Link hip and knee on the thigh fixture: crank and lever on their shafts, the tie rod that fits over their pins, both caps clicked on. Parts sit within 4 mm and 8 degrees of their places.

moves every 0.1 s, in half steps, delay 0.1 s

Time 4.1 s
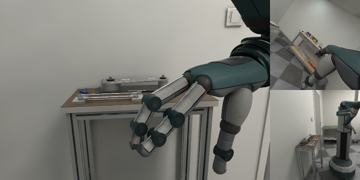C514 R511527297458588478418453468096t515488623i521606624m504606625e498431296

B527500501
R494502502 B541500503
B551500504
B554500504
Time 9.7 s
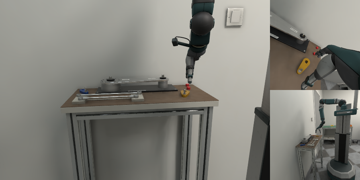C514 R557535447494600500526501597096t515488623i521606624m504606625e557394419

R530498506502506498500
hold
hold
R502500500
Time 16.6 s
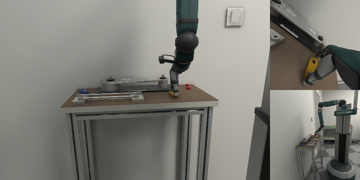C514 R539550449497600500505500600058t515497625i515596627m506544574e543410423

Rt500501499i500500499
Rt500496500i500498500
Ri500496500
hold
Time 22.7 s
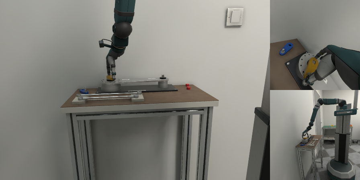C514 R468535474494600497464500593054t516496625i515587626m506545563e503404414

R500508500t500503500i500497500
R500506500t500499500i500501500
Rt500497500i500503500
Rt500496500i500505500
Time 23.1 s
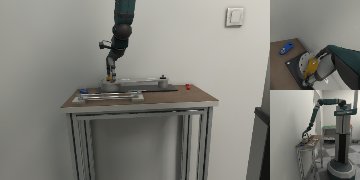C514 R468536474494600497464500593058t516494624i515589626m506545563e503406414

hold
Rt500501500i500508500m500499504
Rt500503500m500499507
Ri500505500m500499507
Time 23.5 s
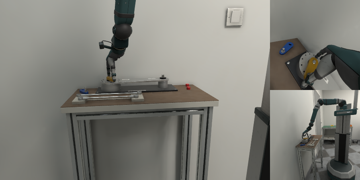C514 R468536474494600497464500593062t516493624i515598626m506544567e503406414

Rm500500506
hold
hold
R498488500m500500501
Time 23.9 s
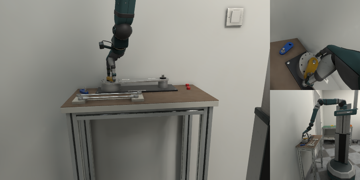C514 R468536474494600497464500593062t516494624i515599626m506543572e503406414

R492476498500498500500
R474472496500496500500
R452480493500492500500m500500501
R428500489500488500500
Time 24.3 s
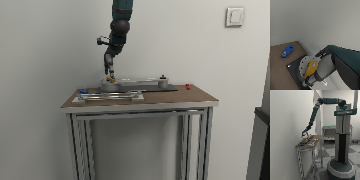C514 R462531473494600497461500592062t516494624i515599626m506543573e501402412

R410520487500486500500
R408528487500486500500
R416528487500488500500
R430524487500490502500
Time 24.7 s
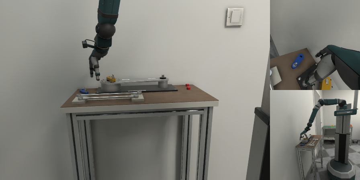C514 R444536471494600496451501587062t516494624i515599626m506543574e493412408

R444520489502492502500
R462514494
R476508496500496500500
R488502498500498500500
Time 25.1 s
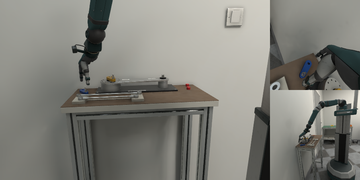C514 R435539469494600496448500585062t516494624i515599626m506543574e490418405

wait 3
R500500500
hold
hold
R500514500t500503501
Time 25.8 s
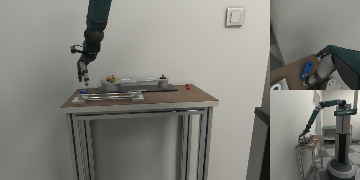C514 R435539469494600496447500585062t516494624i515599626m506543574e490418405

R500528502t500507501i500496501m500500498
R500542500t500502500i500501500m500500501
R500546500t500504501i500497501m500500499
R500536500t499502499i500499499m500500501
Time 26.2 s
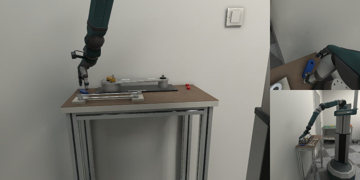C514 R435547469494600496447500585057t516499625i515598626m506543574e490427404

R500522500
R500512500i500499499m500500501
R500504500t500504500i500497500
Rt500506500i500495500
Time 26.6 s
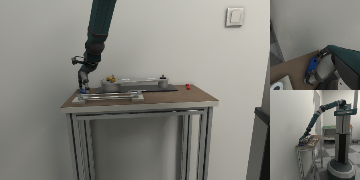C514 R435551469494600496447500585053t515501624i515595626m506543574e491431404

Rt500506500
Rt500501500i500501500
Rt500504501i500496501m500500499
Rt500506501i500493501m500500497
hold
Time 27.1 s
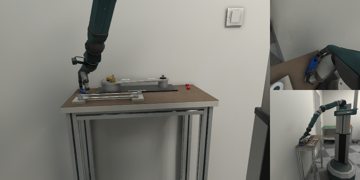C514 R435551469494600496447500585049t515504625i515593626m506543574e491431404

Rm500500497
R500500500500498500500m500500497
R500500500502496498500m500500497
R500500500504492496500t500506500m500500497
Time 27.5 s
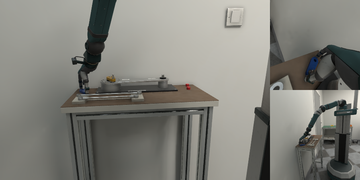C514 R435551469495600497446500584048t515505625i515593626m506543569e491431404

R498500498506484490500
R498500498508478486500m500500497
R496500498512474486500
R496500496514472486500
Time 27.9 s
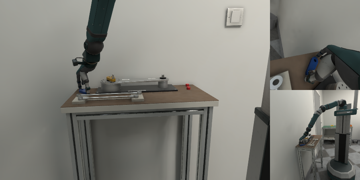C514 R435551469503600503434500575048t515505625i515593626m506544566e490431403

R498500496514472486500m500501499
R498500496514472486500
R498500496514474486500
R498500496514478490500
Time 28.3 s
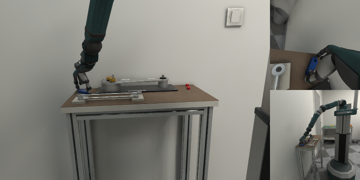C514 R435550469512598515420500560049t515505625i515593626m506544565e489430403

R498500498510484494500
R500500498506490496500t500504500i501495500
Rt500501500i500498500
Rt500499500i500501500
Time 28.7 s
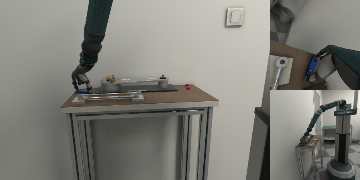C514 R435550469513597521416500554049t515504625i515593625m506544565e489430402

Rt500497500i500503500
Rt500496500i500505500
hold
Rt500495500i500501500m500499504
Rm500500506
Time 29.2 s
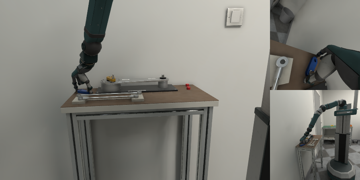C514 R435550469513597521416500554056t515500625i515598625m506544565e489430402

Rt500497500m500499507
Rm500500505
Rt500499500i500501500m500500503
Rm500500502
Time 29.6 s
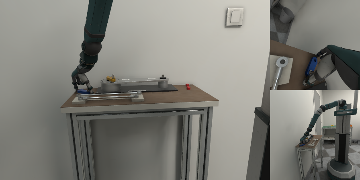C514 R435550469513597521416500554059t515496625i515597625m506544573e489430402

hold
Rt500504500i500495500m500500501
R498500502
R496500502t500504500i500496500
Rt500504500i500496500
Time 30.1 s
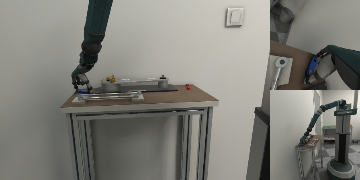C514 R434550469513597521416500554053t515500625i515593626m506544574e489430402

Rt500504500i500496500
Rt500504500i500496500
Rt500502500i500498500
Rt500507501i500493501m500500498
R500500500t500512501i500488501m500500497
Rt501513500i501487500m500500497
Ri501487500m500500497
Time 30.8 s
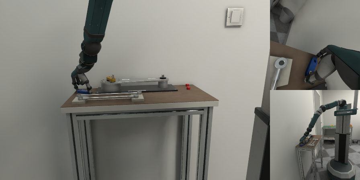C514 R434550469513597521416500554049t515503625i515590626m506544571e489431402

R500498500m500500497
R502486500m500500497
R504468500t500513500m500500497
R510440502500502500500
R522418502m500500497
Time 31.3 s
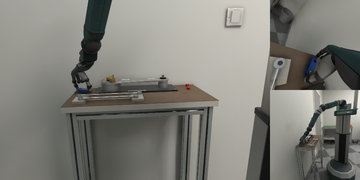C514 R435546469513597521416500554049t516503624i515589626m506544567e488422404

R544410505504506502500
R566416505508510506500m500500497
R584434505512512510500
R598452505518514512500
